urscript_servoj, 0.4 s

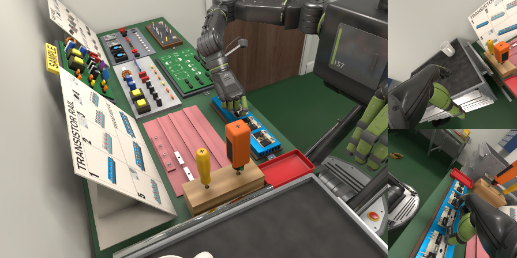R joints 89 61 -89 112 115 -63 -37, 393 -163 840, -8 1 -100, 11 99 0, 29, tips 16 17 107, 16 78 109, 7 45 64, -10 43 57, -22 41 52. L joints 102 50 -46 97 76 -115 38, 458 288 1124, 0 0 -100, -100 0 0, 96, tips 15 12 123, 21 -106 124, 4 -106 125, -13 -107 122, -28 -104 102. Torso joints 274. Base. Camera 814 425 1431, -30 -67 -68, -87 49 -10
servoj([1.5600, 1.0578, -1.5504, 1.9531, 2.0126, -1.0913, -0.6471]) # right
rq_move(177) # right
set_thumb([0.016, 0.017, 0.107]) # right
set_index([0.016, 0.078, 0.109]) # right
set_middle([0.007, 0.045, 0.064]) # right
set_ring([-0.010, 0.043, 0.057]) # right
set_little([-0.022, 0.041, 0.052]) # right
servoj([1.7804, 0.8714, -0.8050, 1.6995, 1.3277, -2.0126, 0.6674]) # left
rq_move(0) # left
set_thumb([0.015, 0.012, 0.123]) # left
set_index([0.021, -0.106, 0.124]) # left
set_middle([0.004, -0.106, 0.125]) # left
set_ring([-0.013, -0.107, 0.122]) # left
set_little([-0.028, -0.104, 0.102]) # left
set_torso([0.274])
set_base([0.000, 0.000, 0.0000])

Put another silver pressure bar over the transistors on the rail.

servoj([1.5769, 1.0546, -1.5365, 1.9497, 2.0262, -1.1129, -0.6362]) # right
rq_move(162) # right
set_thumb([0.015, 0.013, 0.110]) # right
set_index([0.015, 0.080, 0.111]) # right
set_middle([0.007, 0.044, 0.071]) # right
set_ring([-0.010, 0.042, 0.060]) # right
set_little([-0.022, 0.041, 0.055]) # right
set_base([0.000, 0.000, -0.0001])
